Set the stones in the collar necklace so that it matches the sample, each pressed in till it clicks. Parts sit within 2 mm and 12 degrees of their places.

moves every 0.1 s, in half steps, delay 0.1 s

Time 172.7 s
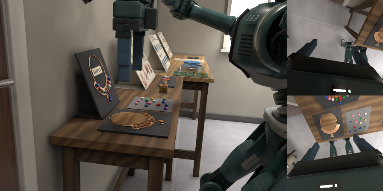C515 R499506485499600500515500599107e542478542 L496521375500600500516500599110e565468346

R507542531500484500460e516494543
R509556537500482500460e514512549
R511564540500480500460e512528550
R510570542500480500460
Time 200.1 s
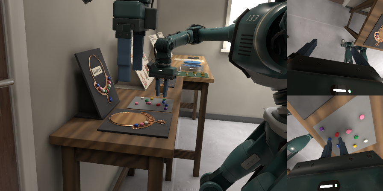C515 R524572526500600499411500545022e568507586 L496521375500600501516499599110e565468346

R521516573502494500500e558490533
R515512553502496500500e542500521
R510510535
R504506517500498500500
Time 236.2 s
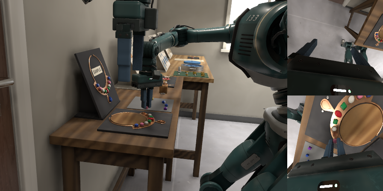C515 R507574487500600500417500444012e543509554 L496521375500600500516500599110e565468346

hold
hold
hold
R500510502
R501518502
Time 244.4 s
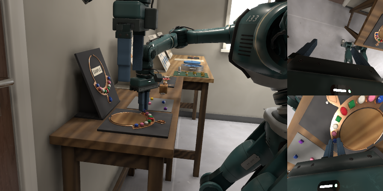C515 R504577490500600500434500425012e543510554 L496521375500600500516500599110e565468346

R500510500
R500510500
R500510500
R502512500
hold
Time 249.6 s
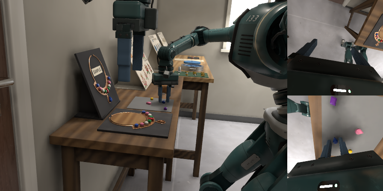C515 R528581534500600500402500480024e575508590 L496521375500600500516500599110e565468346

hold
hold
hold
hold
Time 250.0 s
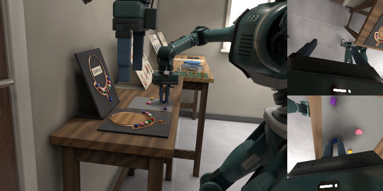C515 R528581534500600500402500480014e575508590 L496521375500600500516500599110e565468346

R500490500
R500480498
R498468491500506500500
R498464483500516500500
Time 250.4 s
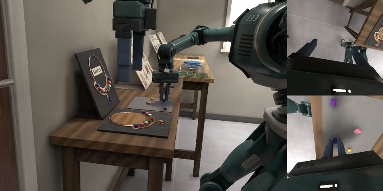C515 R527578534500600500402500481014e575508591 L496521375500600500516500599110e565468346

R497470464500530500500
R495480447500544500500
R493488430500558500500
R491490419500568500500
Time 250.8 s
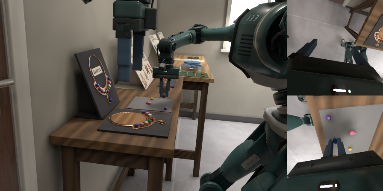C515 R527572525500600500400500507014e570506588 L496521375500600500516500599110e565468346

R491490413500572500500e437500447
R489492413500574500500
R489496413500576500500
R493500414498576500500
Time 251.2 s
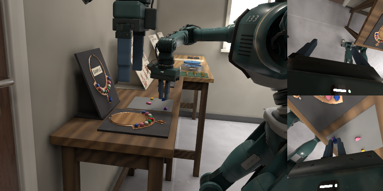C515 R525570506500600500418500558014e557507576 L496521375500600500516500599110e565468346

R491502413500574502500
R491506413500574502500
R491508413500574500500
R491510415500572500500e466514423
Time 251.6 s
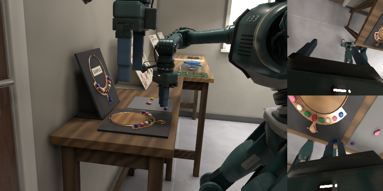C515 R523571487500600500462500592014e546511561 L496521375500600500516500599110e565468346

R492512424500566502500e473510429
R494514434500558502500
R496512451498542500500
R496510468498528500500
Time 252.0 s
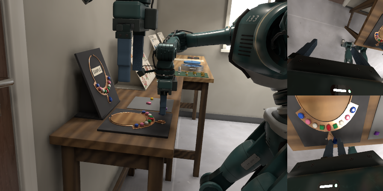C515 R522574471500600500507500600014e540514546 L496521375500600500516500599110e565469346

R498506485500514502500
hold
R500500502500500500500
R500500502
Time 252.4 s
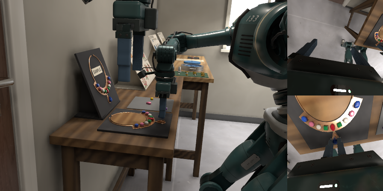C515 R521575468500600500516500599014e539515542 L496521375500600500516500599110e565468346

hold
hold
R500510500
R500518502
R500518502
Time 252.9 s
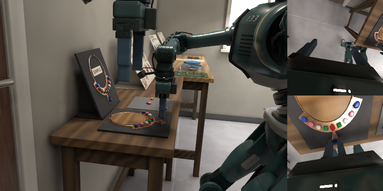C515 R521576468500600500516500599014e540516542 L496521375500600500516500599110e565468346

R500512500
R500510500
R500510500
R500510500
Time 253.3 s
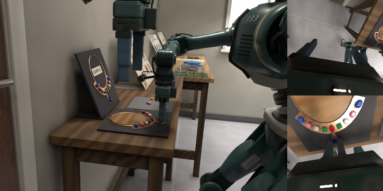C515 R521579469500600500516500599014e540518542 L496521375500600500516500599110e565469346

R500512500
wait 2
R500506500
R500502500
R500498500
R500496500500502500500
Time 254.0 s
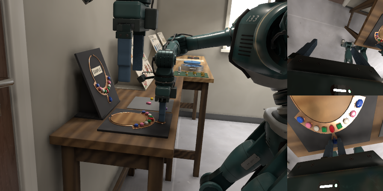C515 R521579469500600500516500599014e540518542 L496521375500600500516500599110e565469346

hold
hold
R500498500
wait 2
R500502500
R500506500
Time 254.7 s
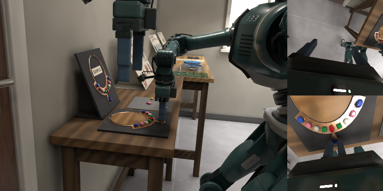C515 R521578469500600500517500599014e540518542 L496521375500600500516500599110e565468346

hold
R500502500500500500514
R500502500502500500511
hold
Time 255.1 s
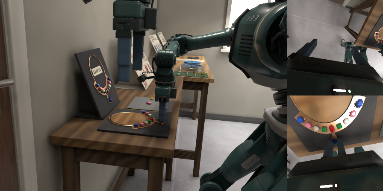C515 R521579468500600499517501599015e540518542 L496521375500600500516500599110e565468346

hold
hold
R500490500
R502478500
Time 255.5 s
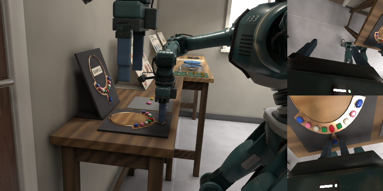C515 R521579469499600500517500599025e540518542 L496521375500600500516500599110e565469346

R505464503
R507452506500500500525
R513436507e497464512
R516422508e498458516
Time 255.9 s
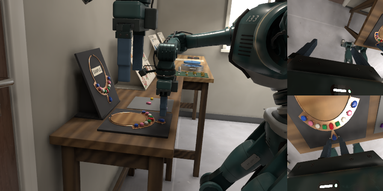C515 R522572469499600500517500599028e540515543 L496521375500600500516500599110e565469346

R516422510e499456514
R514432510
R511450507
R507468504
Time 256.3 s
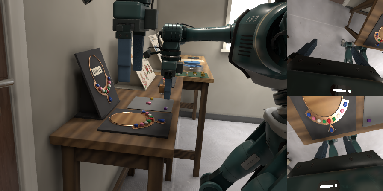C515 R526554471499600500517500599050e539504546 L496521375500600500516500599110e565469346

R504486501
R502496500
hold
hold
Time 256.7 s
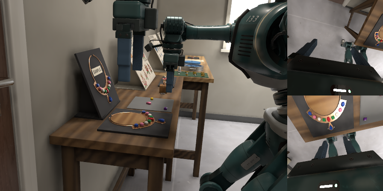C515 R527551472500600500517500599050e539504546 L496521375500600500516500599110e565469346

hold
hold
hold
hold
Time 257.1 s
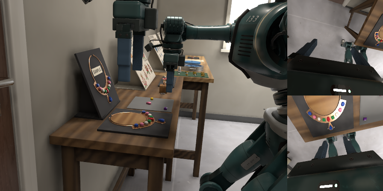C515 R527551472500600500517500599050e539504546 L496521375500600500516500599110e565469346

hold
hold
hold
hold
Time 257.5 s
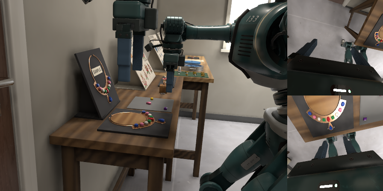C515 R527551472500600500517500599050e539504546 L496521375500600500516500599110e565469346

done
